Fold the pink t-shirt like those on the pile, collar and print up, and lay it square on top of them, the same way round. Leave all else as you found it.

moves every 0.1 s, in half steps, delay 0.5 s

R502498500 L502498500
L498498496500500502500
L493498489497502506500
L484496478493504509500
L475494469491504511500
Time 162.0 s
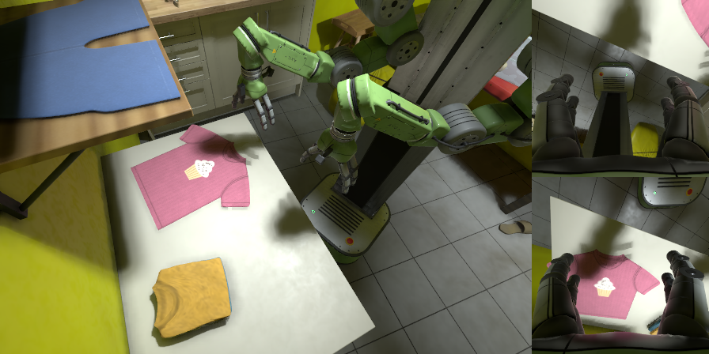C557 R488649414500600500572500430126t518426647i518574647m482574647r482426647e559614428 L543644352500600500428500570126t518574647i518426647m482426647r482574647e615609359

L466494460488504515500
L461494453486506518500e489518493
L456494445483508522500
L455494440481508524500
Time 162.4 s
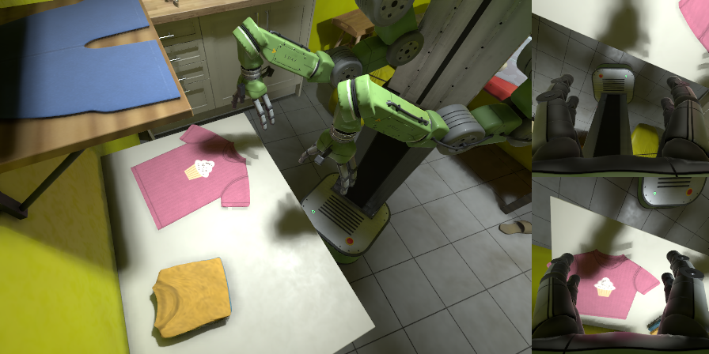C557 R488649414500600500572500430126t518426647i518574647m482574647r482426647e559613428 L541644350497600498429499571126t518574647i518426647m482426647r482574647e614611359

R504498500 L451492438481508524500
L451494438481508524500
L451496440483508524500
L452496444483508524500
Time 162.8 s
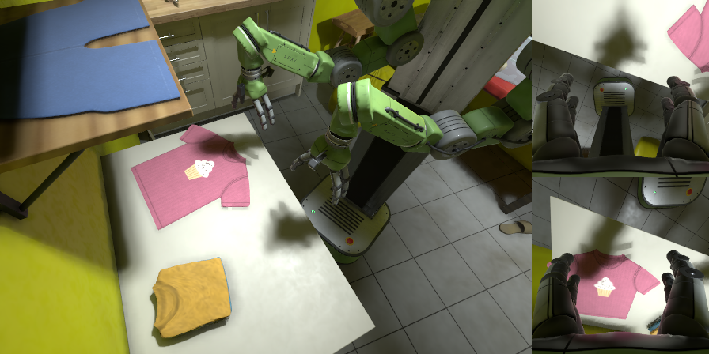C557 R488649414500600500572500430126t518426647i518574647m482574647r482426647e559614428 L532643340485598489432498574126t518574647i518426647m482426647r482574647e611614357

L452494444481506524500
L450492444481508524500
L450492442481508524500
L449492440481508524500
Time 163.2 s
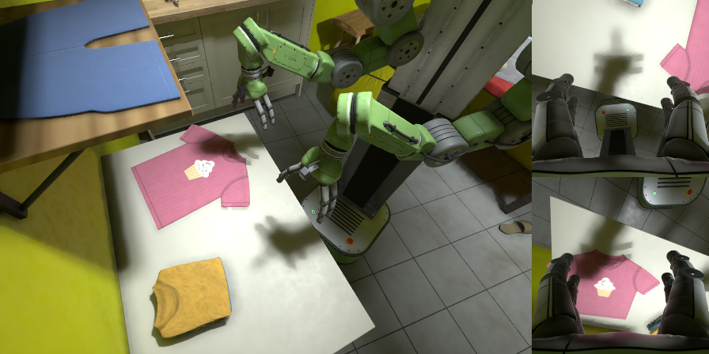C557 R488649414500600500572500430126t518426647i518574647m482574647r482426647e559614428 L521642327469593479437497578126t518574647i518426647m482426647r482574647e608619355

L450492442483508524500
L454490448483508524500
L459490453483506522500
L462490459486506518500
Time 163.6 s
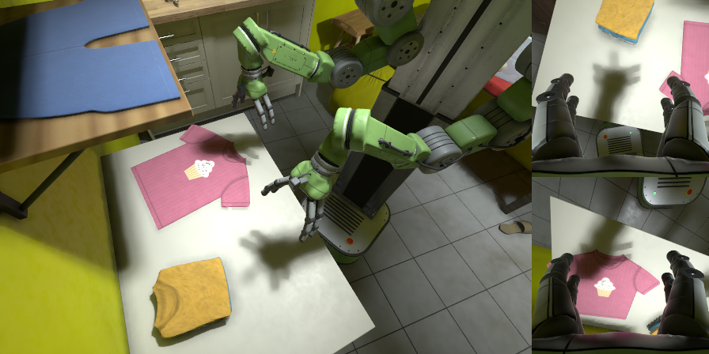C557 R488649414500600500572500430126t518426647i518574647m482574647r482426647e559614428 L510641315454584470442498581126t518574647i518426647m482426647r482574647e605623352

L470494466488506515500
L479496473493504511500
L490498485495502507500
L499498492
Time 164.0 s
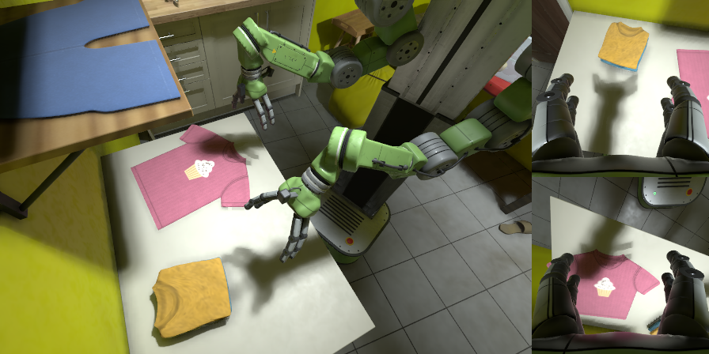C557 R488649414500600500572500430126t518426647i518574647m482574647r482426647e559614428 L499639304441572463446499584126t518574647i518426647m482426647r482574647e603625349

hold
hold
hold
hold
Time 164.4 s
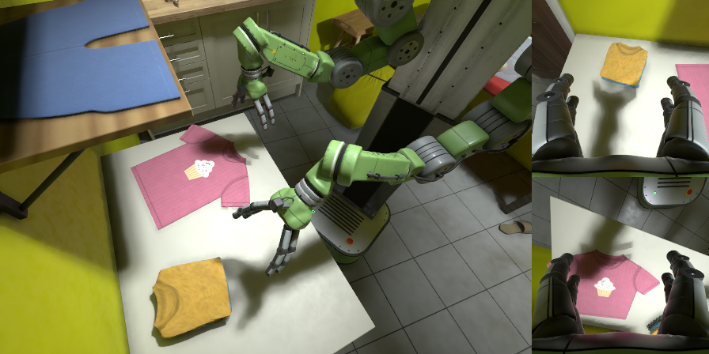C557 R488649414500600500572500430126t518426647i518574647m482574647r482426647e559614428 L493638298435565461449500586126t518574647i518426647m482426647r482574647e602625347

hold
L504498500
hold
hold
L504498500
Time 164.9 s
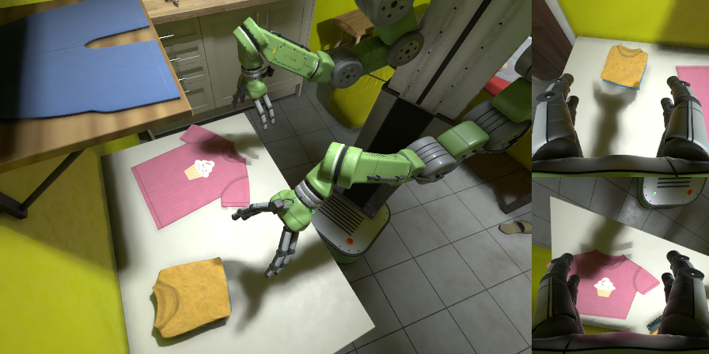C557 R488649414500600500572500430126t518426647i518574647m482574647r482426647e559614428 L494638298435564461449500586126t518574647i518426647m482426647r482574647e602626347

R504500496500496500500 L508500503502496500500
R505500491500492500500 L514502504506490501500
R506500485500486500500 L521504507508484501500
R506500481500480500500 L527504509512480499500
R507502477500474502500 L533506512514474500500
R507502473500470502500 L535506514516468500500
R507502471500470500500 L536510516518466498500
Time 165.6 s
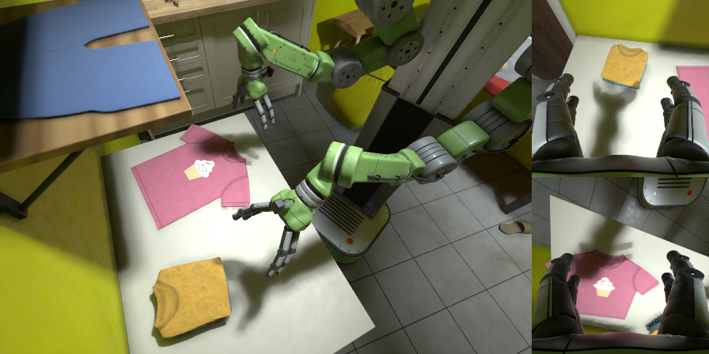C557 R488649413500600500573500432126t518426647i518574647m482574647r482426647e559614428 L495638298436565460446499584126t518574647i518426647m482426647r482574647e603626348

R508504469500468500500 L538510517520466498500
R508504469500468500500e497508494 L538510519520466498500
R510504469498468500500 L538510521518466498500
R510504469498470500500 L538512521518466498500
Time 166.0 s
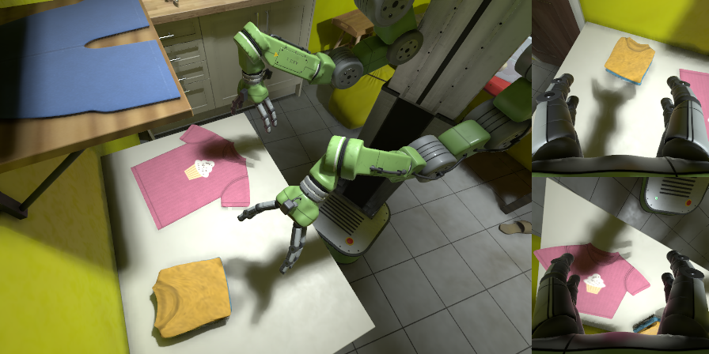C557 R489649409500600500584501446126t518426647i518574647m482574647r482426647e559614427 L501640300443569455432491573126t518574647i518426647m482426647r482574647e605627350

R509502471500470500500 L538512519518466498500
R512502469500468500500 L540510517520466498500
R512502467500468500500 L542510517520466498500
R512502467498468502500 L540508517521466496500
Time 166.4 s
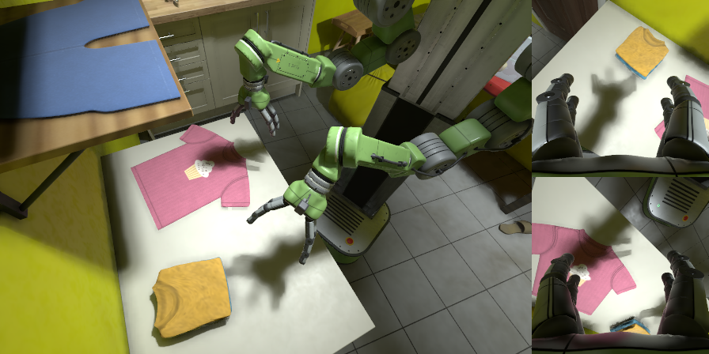C557 R490651402500600500594500466126t518426647i518574647m482574647r482426647e559615426 L509642304455576453417482552126t518574647i518426647m482426647r482574647e605627352

R510502467498470502500 L538508517519466496500
R510502469500470500500e495508491 L539506515518466498500
R509504471500468500500e495506491 L539508515520466498500
R509502471500468500500e495506491 L539508515520466498500
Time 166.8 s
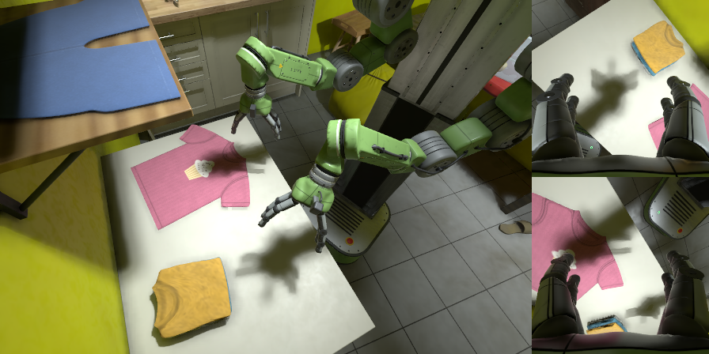C557 R492652396500600500599500488126t518426647i518574647m482574647r482426647e558614425 L517645308466582454407477528126t518574647i518426647m482426647r482574647e606626353

R509502471500468500500e493504491 L540508517518466498500
R511504471500470500500e495504491 L540510517518468498500
R509504471498470500500e497500492 L538508517520468498500e504496498
R507506471498470500500 L540510517520466498500e503500494
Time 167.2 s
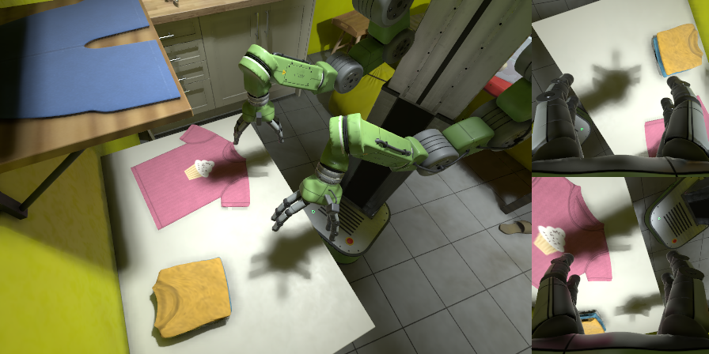C557 R494652389500600500599500511126t518426647i518574647m482574647r482426647e558615423 L525647311478589459403476501126t518574647i518426647m482426647r482574647e607625353

R507504471500468500500e495504493 L540508517518466498500e508496497
R508502469500468502500e495498489 L542508517518466498500e506496499
R508500469498468502500 L542510517520466498500
R512502469498470500500 L543512515520466498500
